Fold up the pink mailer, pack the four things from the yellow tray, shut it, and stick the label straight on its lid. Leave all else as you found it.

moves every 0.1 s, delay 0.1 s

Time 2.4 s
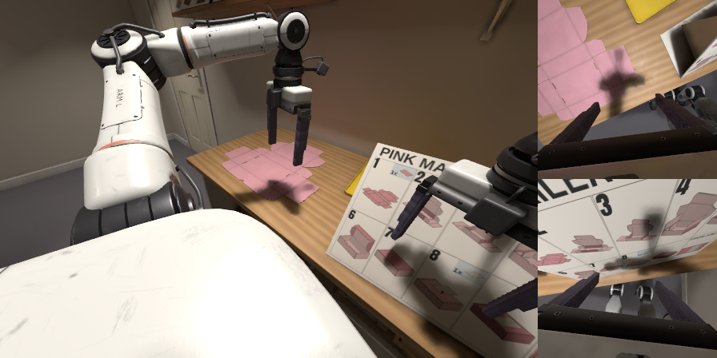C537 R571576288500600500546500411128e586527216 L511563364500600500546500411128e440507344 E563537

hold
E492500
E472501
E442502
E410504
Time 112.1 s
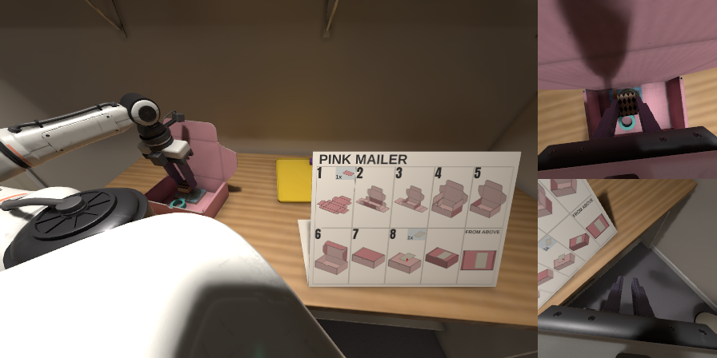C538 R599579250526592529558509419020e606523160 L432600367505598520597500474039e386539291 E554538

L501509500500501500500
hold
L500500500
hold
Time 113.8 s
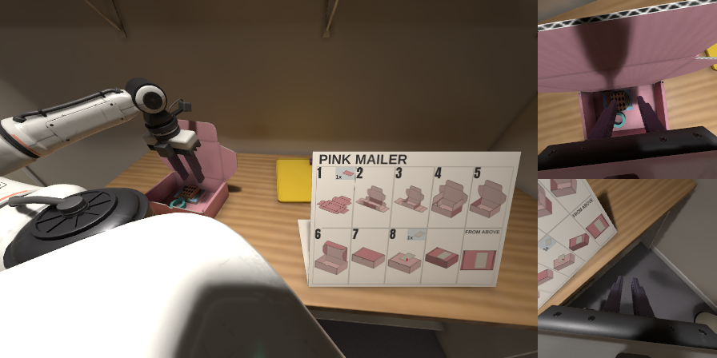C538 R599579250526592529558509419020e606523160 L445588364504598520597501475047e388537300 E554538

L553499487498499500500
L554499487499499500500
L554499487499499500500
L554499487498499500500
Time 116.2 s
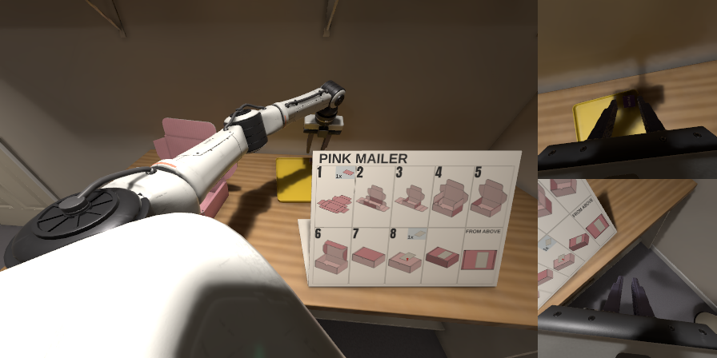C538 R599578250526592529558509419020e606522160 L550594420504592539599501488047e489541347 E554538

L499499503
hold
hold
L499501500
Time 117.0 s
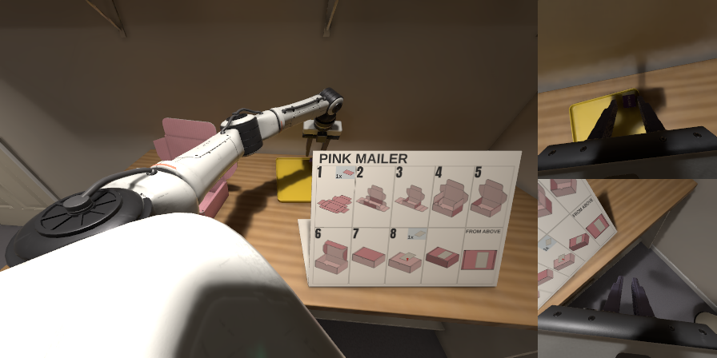C538 R599578250526592529558509419020e606522160 L549599418505591541599501487047e484544348 E554538

L499512500
L500511502
L501510503
L501509503
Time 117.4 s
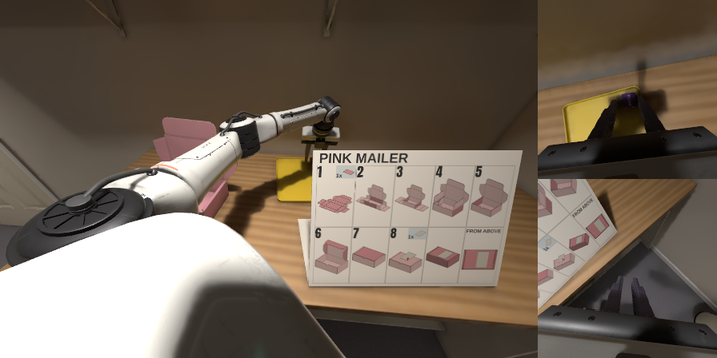C538 R599578250526592529558509419020e606522160 L549604419505591540599501487047e484546348 E554538

L500505502
hold
hold
L500501500500501500460
L500501500500501500460
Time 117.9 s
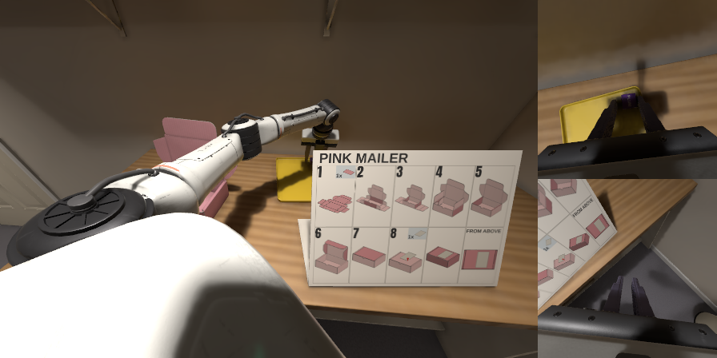C538 R599578250526592529558509419020e606522160 L549606420505591540599501487047e484546348 E554538

L500500500500500500460
L500500500500500500460
L500500500500500500490
L500500500500500500490
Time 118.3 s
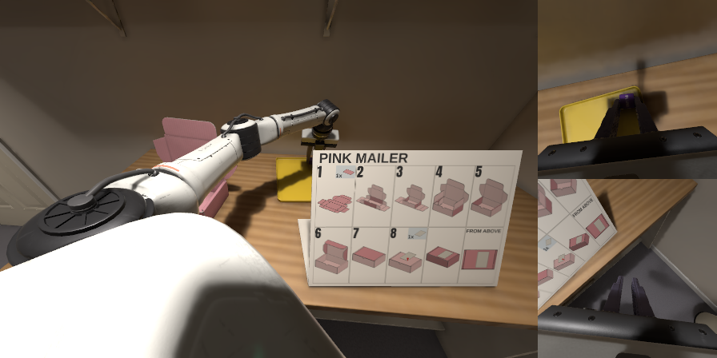C538 R599578250526592529558509419020e606522160 L549606419505591540599500486032e484546348 E554538

L499491499500500500490
L498475498500501500500
L492469491500505500500
L483478479499511500500
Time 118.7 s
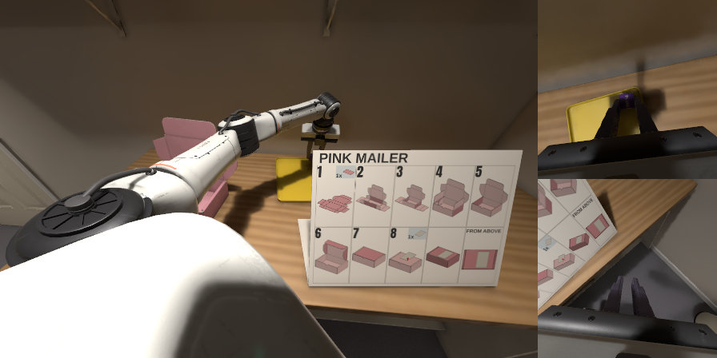C538 R599578250526592529558509419020e606522160 L547597418507591541598501482032e480543349 E554538

L475487472499516500500
L470492467499518500500e440498504
L469494465499519500500e441496499
L469495465499519500500
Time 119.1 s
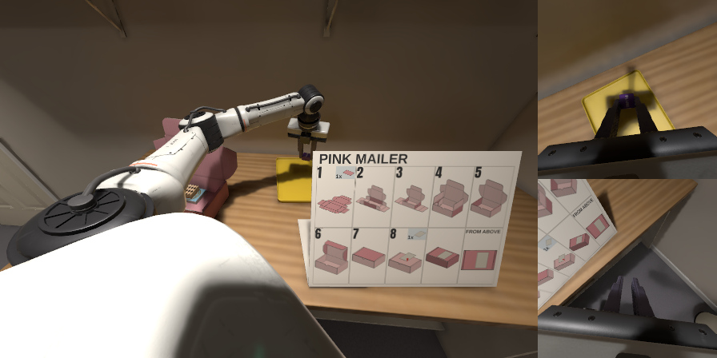C538 R599579250526592529558509419020e606523160 L535593404518591538591500457032e454544351 E554538

L469495465498519501500
L469494465498519501500
L469494465499519501500
L470494465499519500500
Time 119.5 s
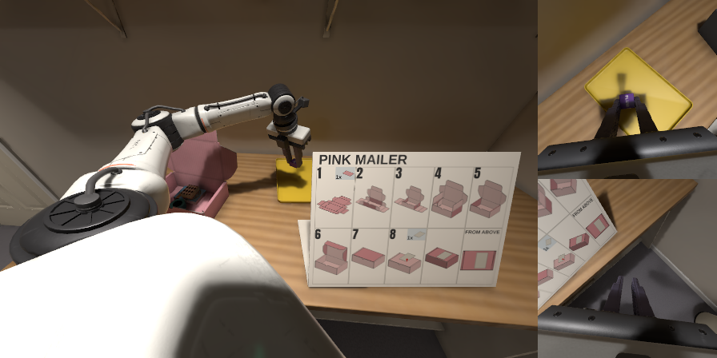C538 R599579250526592529558509419020e606523160 L520590387528591531572501431032e432541346 E554538

L470495464499520500500
L469495464499520500500
L469494465499519500500
L469494465499519501500e465492472
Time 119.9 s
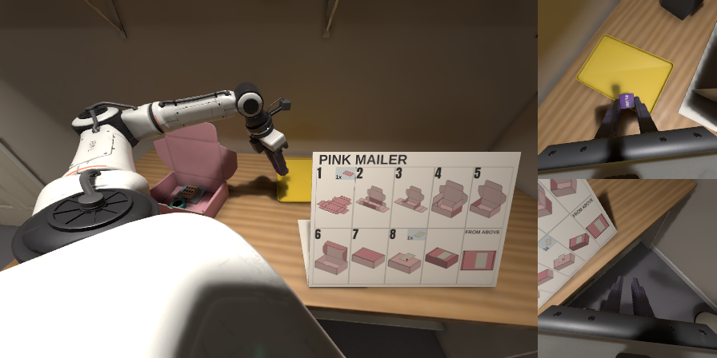C538 R599579250526592529558509419020e606523160 L508587373535591522552501415032e413536335 E554538

L469494464499519501500e467497470
L469494464499519500500e469498467
L469494464499520500500e471496465
L469493464499520500500e475499465
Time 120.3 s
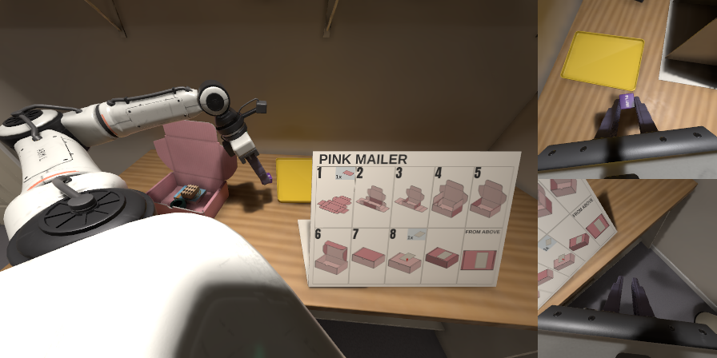C538 R599579250526592529558509419020e606523160 L494585357539591511525501403032e399534320 E554538

L467494467499519500500
L461496472499519501500
L455499480499519501500
L449502492499517500500
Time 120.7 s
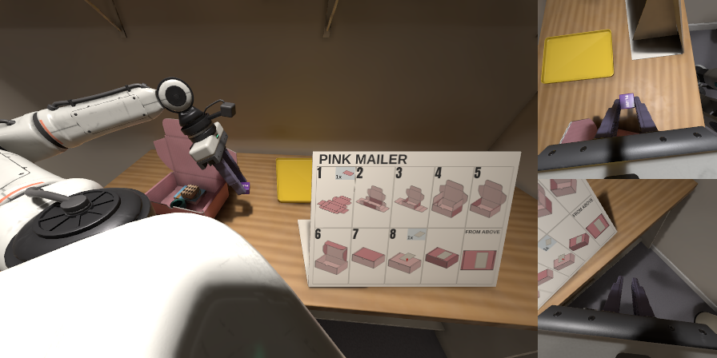C538 R599579250526592529558509419020e606523160 L477583345541591500497501400032e389536302 E554538

L446505503499514500500e489509470
L445506509499512501500e493509479
L450511512500510501500
L462522511500507501500
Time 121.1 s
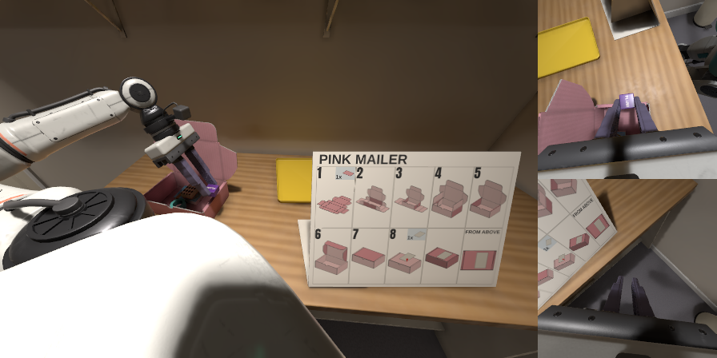C538 R599579250526592529558509419020e606523160 L454586347540591491478500402032e386539292 E554538

L475533507500504501500
L488539503
L497537501501501501500
L500529500
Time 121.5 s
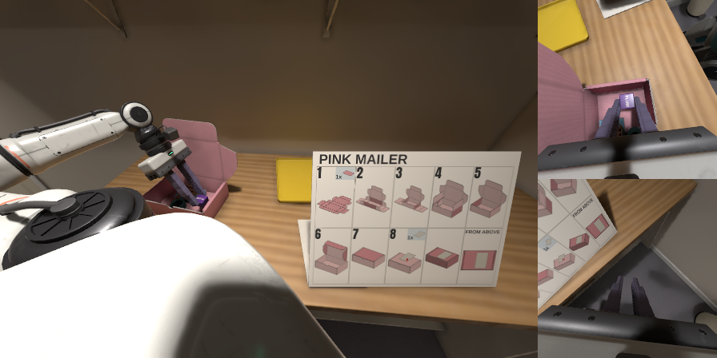C538 R599579250526592529558509419020e606523160 L447601349539591489474500404032e385541290 E554538

L500519499
L499508500
hold
hold
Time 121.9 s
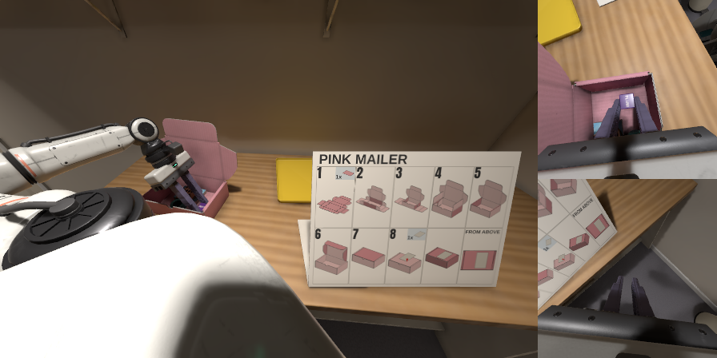C538 R599579250526592529558509419020e606523160 L447606349539592490474500404032e385542290 E554538

hold
L500500500500500500514
L500500500500500500508
hold
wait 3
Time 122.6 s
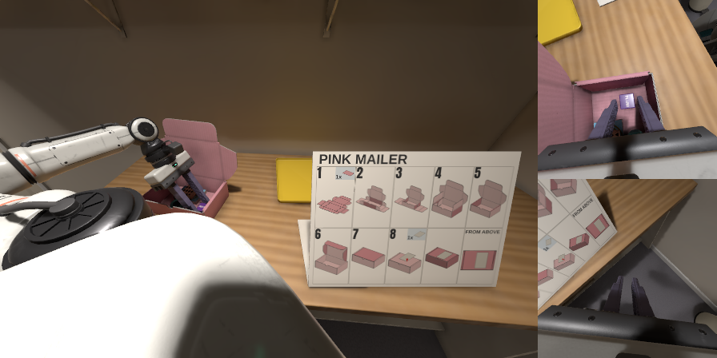C538 R599579250526592529558509419020e606523160 L447606349539592490474500404040e385542290 E554538

hold
hold
L500493499e500503499
L500476498
L502461498500499499500
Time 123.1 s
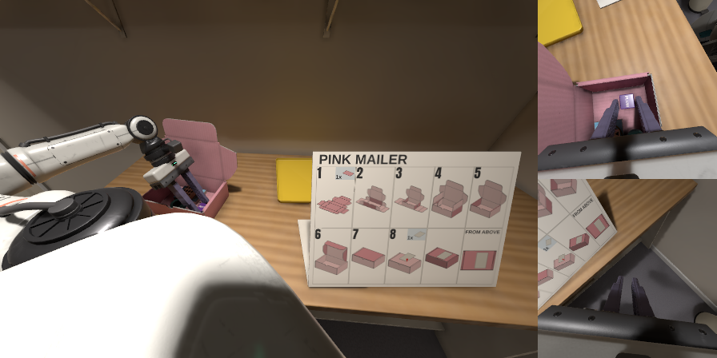C538 R599579250526592529558509419020e606523160 L447599349539591490474501403040e385542289 E554538

L508453498500497498500
L518453499500494497500
L533461500501488495500
L544468501502484493500e501500506
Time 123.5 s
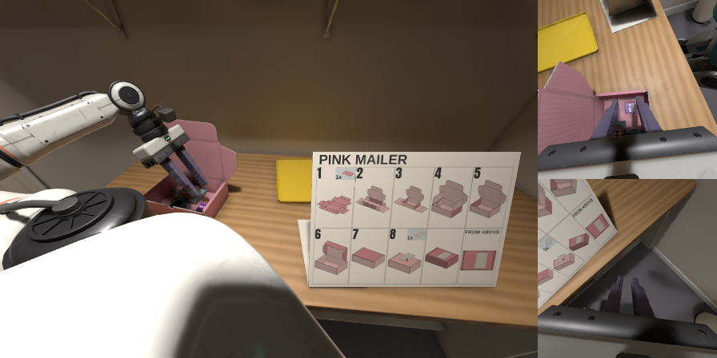C538 R599579250526592529558509419020e606523160 L455582348544590496484503401040e385539290 E554538

L548472503502483492500e502502510
L549473504502483492500
L548473503503484492500
L548472503503484492500
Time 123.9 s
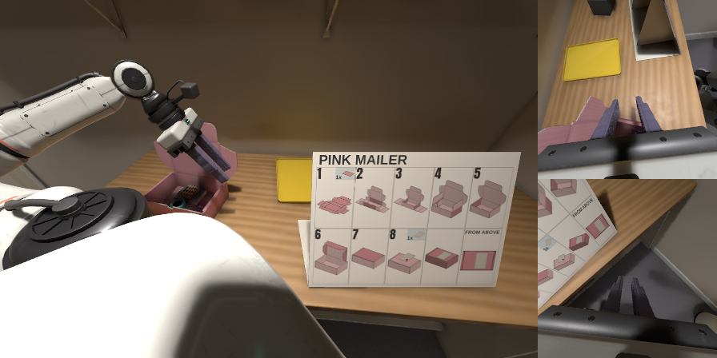C538 R599579250526592529558509419020e606523160 L477570350552584512511507401040e387537296 E554538

L548472503502483492500
L548473503502483491500
L546472502503483491500
L543471500503483492500e524492542
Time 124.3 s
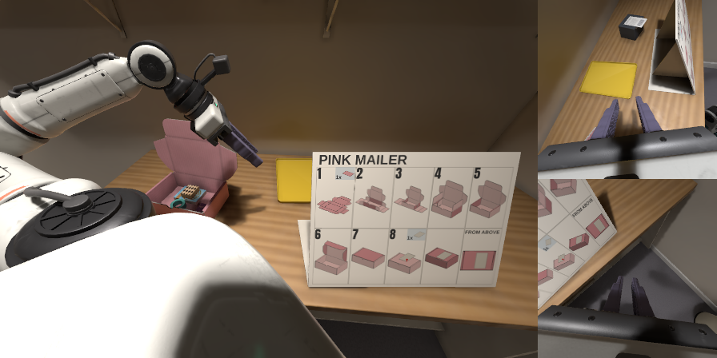C538 R599579250526592529558509419020e606523160 L498557351556577530537509408040e392531309 E554538

L541469499502483492500
L536470497502484492500
L527474496502487493500
L520477496502490495500
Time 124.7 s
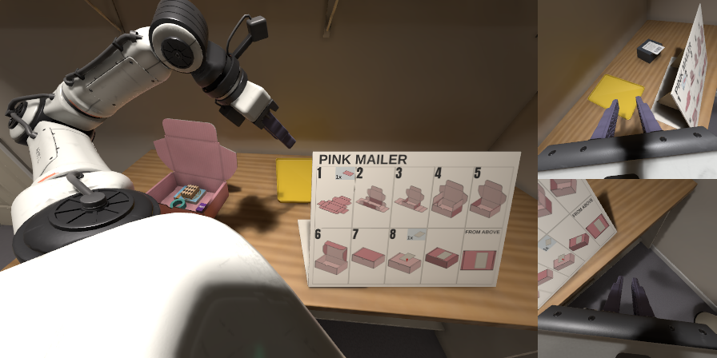C538 R599579250526592529558509419020e606523160 L513544350555570546559507419040e410532332 E554538

L517479496501490495500
Re500501500 L516480496501490495500e568513536
L514479495501491496500e561500523
L513479493501492497500e544485513
